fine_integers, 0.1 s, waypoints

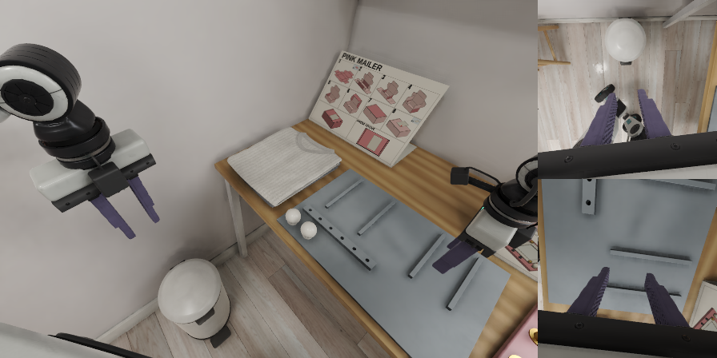R 455 -310 107, 0 0 -100, 79 -62 0, 60. L 319 303 224, 0 0 -100, 86 -51 0, 36. Base. Camera 148 19 586, 67 16 -73, 23 -97 0
45539,-30952,10677,28230,13735,19,5958,31943,30253,22380,-27246,-15621,-8,3553,0,0,0

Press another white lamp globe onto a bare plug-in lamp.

46364,-28761,10690,28277,13745,-90,5958,31938,30262,22376,-27358,-15460,-23,3553,-1,0,1
